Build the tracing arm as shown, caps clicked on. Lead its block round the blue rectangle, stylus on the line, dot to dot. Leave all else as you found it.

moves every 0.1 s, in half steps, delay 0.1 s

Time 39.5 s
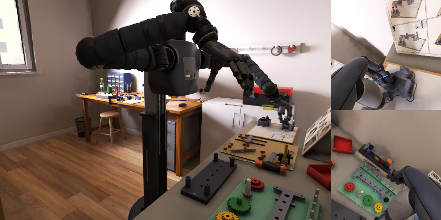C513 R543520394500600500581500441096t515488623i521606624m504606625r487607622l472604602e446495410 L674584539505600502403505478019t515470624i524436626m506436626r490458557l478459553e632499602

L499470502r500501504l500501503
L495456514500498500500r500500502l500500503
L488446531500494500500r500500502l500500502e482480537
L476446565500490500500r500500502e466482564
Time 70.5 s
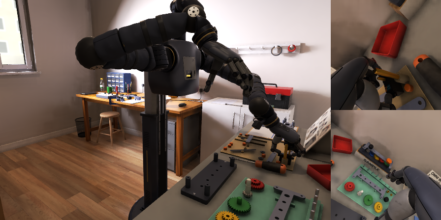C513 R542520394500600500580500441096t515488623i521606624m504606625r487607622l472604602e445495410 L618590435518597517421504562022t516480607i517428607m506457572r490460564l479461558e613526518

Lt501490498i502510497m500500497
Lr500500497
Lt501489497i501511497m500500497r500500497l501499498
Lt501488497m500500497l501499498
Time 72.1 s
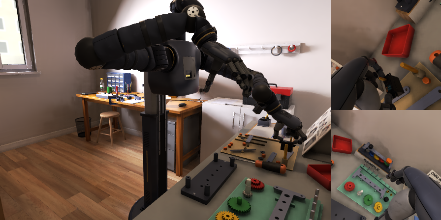C513 R542520393500600500580500441096t515488623i521606624m504606625r487607622l472604602e445495410 L624578443518597514430503572021t516479607i518429607m506455563r490458556l478458551e624523531

L570472609500548510500e557462652
L568474605501548508500e538460648
L569478604501550508500e521462637
L572482606503550510500e507462632
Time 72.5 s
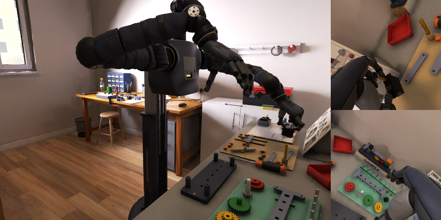C513 R543520394500600500581500441096t515488623i521606624m504606625r487607622l472604602e445495410 L640572469516598507465499594021t516479607i518429607m506455563r490457556l478458551e637514572

L575488606503550510500e496468613
L576494604504548508500e490478588
L574496604504548508500e487486573
L570496609504548508500
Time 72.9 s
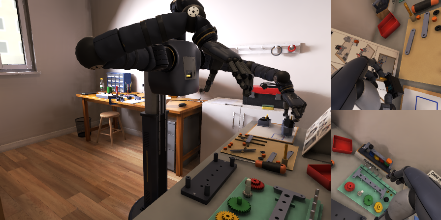C513 R543520394500600500580500441096t515488623i521606624m504606625r487607622l472604602e445495410 L656570493512599505502495600021t516479607i518429607m506455563r490457556l478458551e635509592

L569498611505548506500
L566506611508550506500
L563510602506548505500
L560512589506544505500
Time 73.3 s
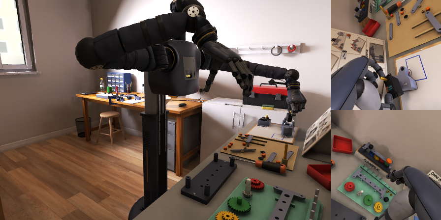C513 R542520394500600500580500441096t515488623i521606624m504606625r487607622l472604602e445495410 L669570514510599504534493594021t516479607i518429607m506455563r490457556l478458551e633509599

L548520572508536503500e508500476
L527534546506522502500
L513540523503512500500
L504534511
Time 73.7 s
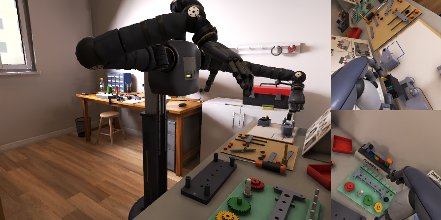C513 R543520394500600500580500441096t515488623i521606624m504606625r487607622l472604602e445495410 L679575530508600505558491581021t516479607i518429607m506455563r490457556l478458551e634512595

L502522504
hold
hold
Li501512495
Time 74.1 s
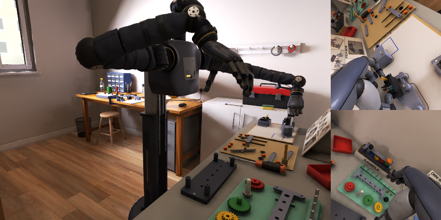C513 R543520394500600500580500441096t515488623i521606624m504606625r487607622l472604602e445495410 L680579531509599505559491580021t516479607i518429607m506455563r490457556l478458551e634513594

hold
L502500501505500504500
L502500501510500513500
L501502498514498521500
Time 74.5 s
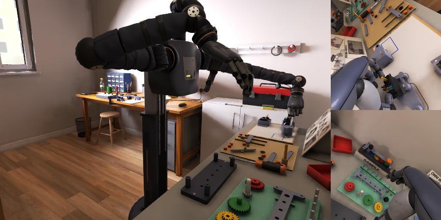C513 R543520394500600500580500441096t515488623i521606624m504606625r487607622l472604602e445495410 L680579531506600508559490580021t516479607i517430607m506455563r490457556l478458551e634513591

L504502498516498522500
L503504500512500517500
L500506500505500509500
L498506499
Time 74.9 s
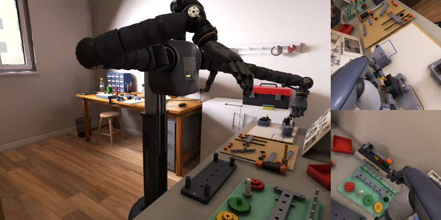C513 R543520394500600500580500441096t515488623i521606624m504606625r487607622l472604602e445495410 L680580531493598516560491580021t516479607i517430607m506455563r490457556l478458551e636514581

L500504497
L501502496
L501502496
L500500497495500496500
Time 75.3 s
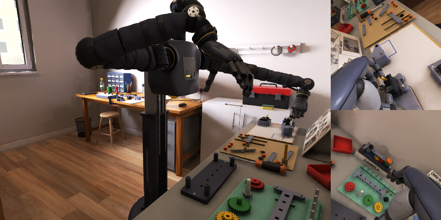C513 R543520394500600500580500441096t515488623i521606624m504606625r487607622l472604602e445495410 L680581531491598517560492580021t516479607i517430607m506455563r490457556l478458551e636515579

L496500505482500494500
L496502512472500491500
L495504514470500490500
L495504509476500492500
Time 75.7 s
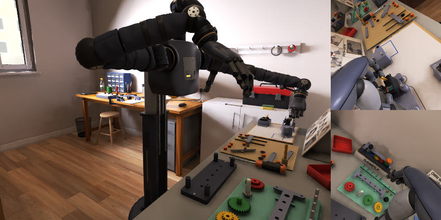C513 R543520394500600500580500441096t515488623i521606624m504606625r487607622l472604602e445495410 L679582531497600502560500580021t516479607i517430607m506455563r490457556l478458551e634516590

L498504503485500496500
L498508499496500499500
L500510500500498500500
L499510502
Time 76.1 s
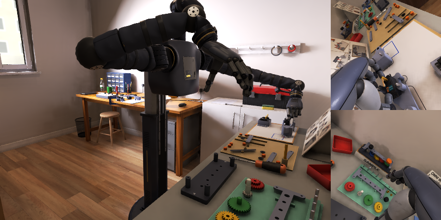C513 R543520394500600500580500441096t515488623i521606624m504606625r487607622l472604602e445495410 L679583532500600494560505580021t516479607i517430607m506455563r490457556l478458551e633518593

L500510503500498500500
L499512502500498500500
L499512502500498500500
L499512502500498500500
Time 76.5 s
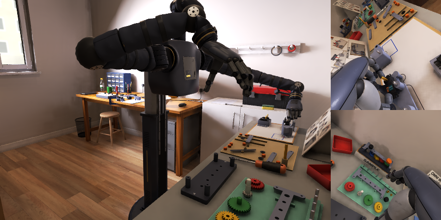C513 R543520394500600500580500441096t515488623i521606624m504606625r487607622l472604602e445495410 L679586532500600494558505581021t516479607i517430607m506455563r490457556l478458551e632519593

L499510502500496500500
L499506502
L499504502
hold
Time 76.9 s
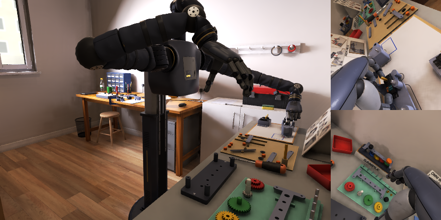C513 R543520394500600500580500441096t515488623i521606624m504606625r487607622l472604602e445495410 L679587532500600494557505582021t516479607i517430607m506455563r490457556l478458551e632519594

hold
Lt501492499i502509496
Lt500498500i500503499
Lt500501500i500499500
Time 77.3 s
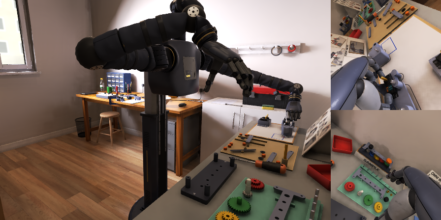C513 R542520394500600500580500441096t515488623i521606624m504606625r487607622l472604602e445495410 L679588532500600494557505582021t516479607i517429607m506455563r490457556l478458551e632519594

Lt500503500i500498500
Lt498504500i499496500
Lt499505500i499495500
Lt499503500
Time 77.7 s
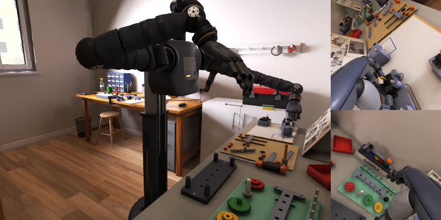C513 R543520394500600500580500441096t515488623i521606624m504606625r487607622l472604602e445495410 L679588532500600494557505582027t515483607i516426607m506455563r490457556l478458551e632520594

Lt501501500
L500496500
L500486500e503486502
L498472499m500500501r500501501l500500501
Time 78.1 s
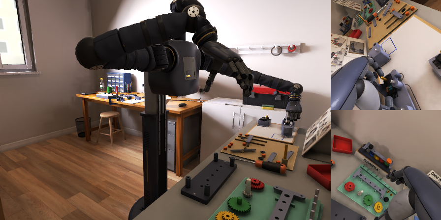C513 R543520394500600500580500441096t515488623i521606624m504606625r487607622l472604602e445495410 L679587532500600494557505582029t516484607i516424607m506455563r490457556l478458551e632518594

L487460485500502500500m500501506r500502504
L467456467500506500500m500502507r500501503l501502505
L444468442502510501500m500501507r500502506l500501503
L424484419502512501500m500500506r500500504l501503504
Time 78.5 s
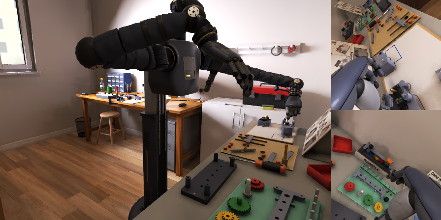C513 R543520394500600500580500441096t515488623i521606624m504606625r487607622l472604602e445495410 L674579527500600494559505580028t516484607i516424607m506457569r490458559l479460554e632515596

L414496406502514501500r500501503l501502503e507502475
L412504405502514501500m500499503r500500502e508506463
L409508405500514500500r500500502l500500502e509510456
L406510405499514502500m500500501r500500502e507512448
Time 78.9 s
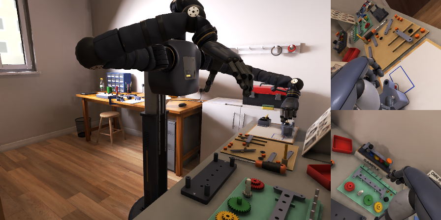C513 R543520394500600500580500441096t515488623i521606624m504606625r487607622l472604602e445495410 L652579504499600496568504573029t516484607i516424607m506456574r490459564l479462558e634517588

L408510407502512501500r500500502e507514435
L412514407502512501500l500499501e504514430
L411520409500514500500e500518422
L409526408500514500500e493522417
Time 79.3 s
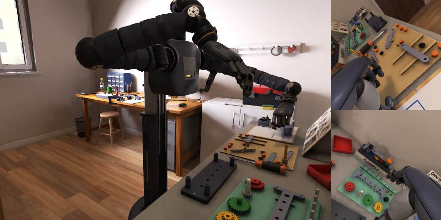C513 R543520394500600500580500441096t515488623i521606624m504606625r487607622l472604602e445495410 L632582483498600497575504565028t516484607i516424607m506457574r490459565l478461559e635520572

L409532408502514501500e485524411
L414534411502512501500e479526406
L424534419500510500500e474524412
L438532430500510500500e471520422
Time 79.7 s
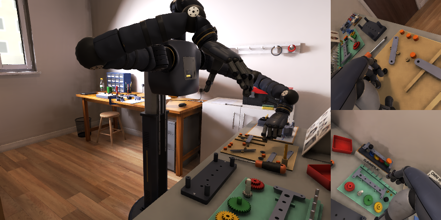C513 R543520394500600500580500441096t515488623i521606624m504606625r487607622l472604602e445495410 L614590463497600499581503558028t516484607i516424607m506457574r490459566l478461559e631525552

L455526450498508499500
L468522473
L485512491
L496504499499500502500
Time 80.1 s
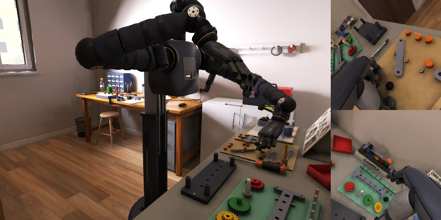C513 R542520394500600500580500441096t515488623i521606624m504606625r487607622l472604602e445495410 L606595456497600499583503555028t516484607i516424607m506457574r490459566l478461559e627528543

L502500501
hold
hold
L500500500t500499499i500501500
L500510500t501494499i501505500
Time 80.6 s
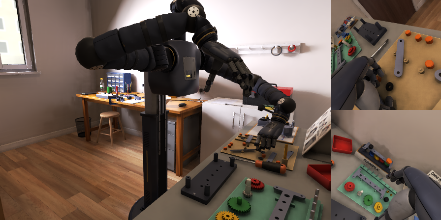C513 R543520394500600500580500441096t515488623i521606624m504606625r487607622l472604602e445495410 L607595456497600498583504555028t516484607i516424607m506457574r490459566l478461559e627529543

L502518501
L500516503i501505500
L499510502i500505500
Lt500499500
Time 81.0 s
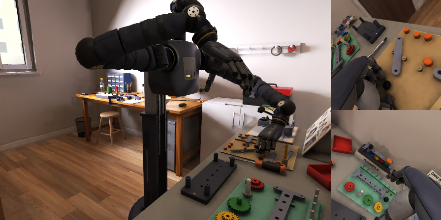C513 R543520394500600500580500441096t515488623i521606624m504606625r487607622l472604602e445495410 L607597456497600498583504555021t517478606i517429607m506457574r490459566l478461559e626530543

L500502500t500502500i499500500
Lt500499500i501503499m500500499
Lt500494499i501507498m500500497r500500498l501500498
Lr500500497
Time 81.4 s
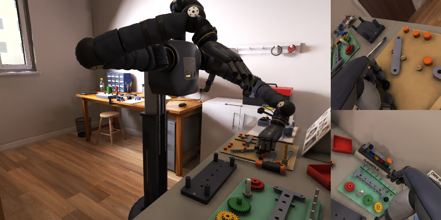C513 R543520394500600500580500441096t515488623i521606624m504606625r487607622l472604602e445495410 L607598456497600498583504555016t517477606i518434607m506457573r490459565l479461559e626531543

Lt500497500i500503500m500500497l501499497
Lt500498500i500502500m500500497r500500497
Lt501500501i500501502m500500503r500500503l500500503
Lt501497501i500503502
Lt500496500i500503501l500501503
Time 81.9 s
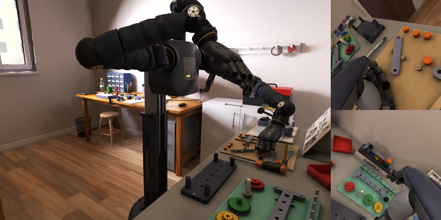C513 R543520394500600500580500441096t515488623i521606624m504606625r487607622l472604602e445495410 L607598456497600498583504555009t517472606i518438607m506457570r490459562l479460557e626531543

Lt500496500i500505500r500500501
Lt500500499i500501499
Lt501498499i501503498m500500499r500500499l500500499
L500502500t501497499i501504498m500500497r500500497l500500497
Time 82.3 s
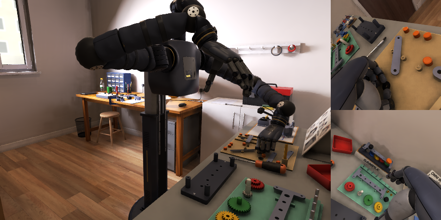C513 R542520394500600500580500441096t515488623i521606624m504606625r487607622l472604602e445495410 L607598456497600498583504555007t517470606i518440608m506457574r490459566l479461560e626531543

Ll501500497
L499504502t500497499m500500497r500500497
Lm500500497r500500497l501499497
L500502500m500500497
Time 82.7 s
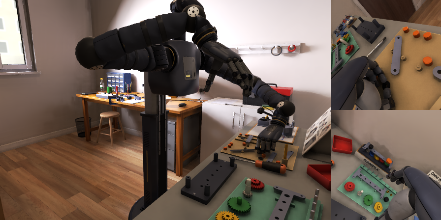C513 R542520394500600500580500441096t515488623i521606624m504606625r487607622l472604602e445495410 L606598456497600498583504555005t518468606i518440608m506457570r490460562l479461556e626531543

Lm500500497r500500497
Lm500500497r500500497l500500498
hold
hold
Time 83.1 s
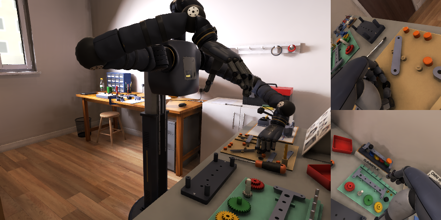C513 R542520394500600500580500441096t515488623i521606624m504606625r487607622l472604602e445495410 L606598456497600498583504555005t518468606i518440608m506457567r490460559l479460554e626531543

L499492502m500499498r499499499l500499499
L502480504
L511470521500496500500
L524462544500490500500r500498499
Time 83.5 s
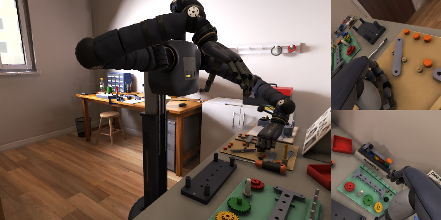C513 R543520394500600500580500441096t515488623i521606624m504606625r487607622l472604602e445495410 L607595457497600498583504555005t518468606i518440608m506456565r490459558l479459552e627530544

L543458576500482500500e536470591
L554458600500478500500e534466620
L558462608500476500500e524468627
L558466608500474500500e512470623
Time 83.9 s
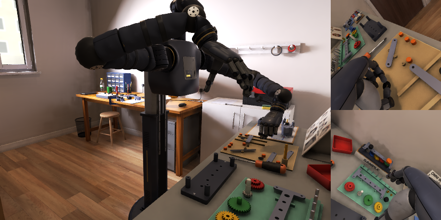C513 R543520394500600500581500441096t515488623i521606624m504606625r487607622l472604602e445495410 L618585478498600497573503568005t518468606i518440608m506456564r490457557l479459552e635522570

L558468608500474503500e501468624
L559468611500474503500
L563472612502474501500
L563480612502474501500
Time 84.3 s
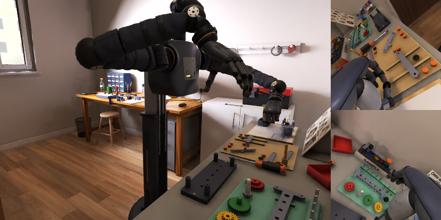C513 R543520394500600500580500441096t515488623i521606624m504606625r487607622l472604602e445495410 L631578502498600497557504582005t518468606i518440608m506456564r490457557l479459552e632515597

L563486614500474500500
L563488619500474500500e458464594
L563488619502474501500e457462583
L564490617502474501500e455468571
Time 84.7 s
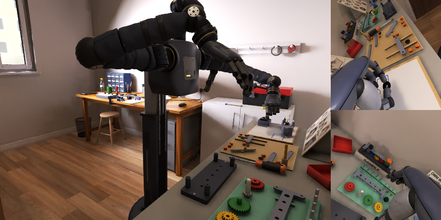C513 R543520394500600500580500441096t515488623i521606624m504606625r487607622l472604602e445495410 L645575528498600496539504592005t518468606i518440608m506456564r490457557l479459552e623508618

L562494616502474501500e454472563
L562496613501474498500
L558496605501476498500
L551500592500478500500
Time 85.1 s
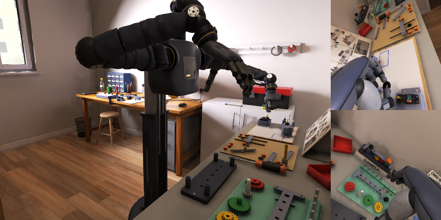C513 R543520394500600500580500441096t515488623i521606624m504606625r487607622l472604602e445494410 L657574551499600496523504597005t518468606i518440608m506456564r490457557l479459552e615503628

L535512562500484500500
L520526536502492501500
L508526516502496501500
L502520504
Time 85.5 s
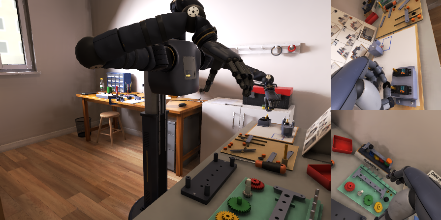C513 R543520394500600500580500441096t515488623i521606624m504606625r487607622l472604602e445494410 L663578563499600496512504599005t518468606i518440608m506456564r490457557l479459552e612501632

L500510500501500498500
hold
hold
hold
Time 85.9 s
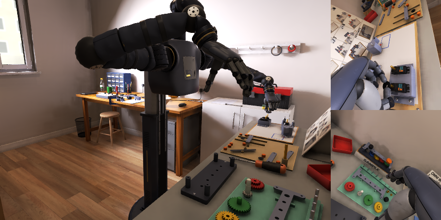C513 R542520394500600500580500441096t515488623i521606624m504606625r487607622l472604602e445494410 L663579563499600497512504599005t518468606i518440608m506456564r490457557l479459552e612501631

L498502493507500498500
L497504488512500494500
hold
hold
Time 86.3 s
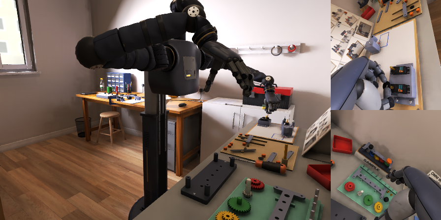C513 R543520394500600500580500441096t515488623i521606624m504606625r487607622l472604602e445494410 L663580562502600502512498599005t518468606i518440608m506456564r490457557l479459552e612502631

hold
hold
L500500500
hold
L498500499501498498500
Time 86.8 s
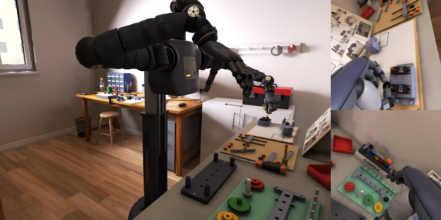C513 R543520394500600500580500441096t515488623i521606624m504606625r487607622l472604602e445494410 L663580562502600502512498599005t518468606i518440608m506456564r490457557l479459552e612502631

L498502499
L499508502
L499512502
L500510500
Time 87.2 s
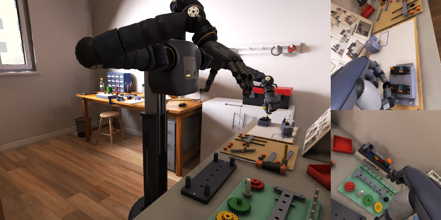C513 R542520394500600500580500441096t515488623i521606624m504606625r487607622l472604602e445494410 L663581562503600502511497599005t518468606i518440608m506456564r490457557l479459552e612502631

hold
hold
hold
L500500500
L500504500
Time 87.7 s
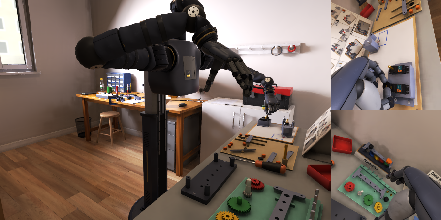C513 R543520394500600500580500441096t515488623i521606624m504606625r487607622l472604602e445494410 L663582562503600502511497599005t518468606i518440608m506456564r490457557l479459552e612502631

L501508498
L501510498
L501510498
L501510498
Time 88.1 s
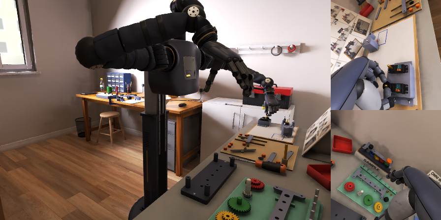C513 R543520394500600500580500441096t515488623i521606624m504606625r487607622l472604602e445494410 L663584562502600502511497599005t518468606i518440608m506456564r490457557l479459552e613503630

L498508499
L498504499
hold
hold
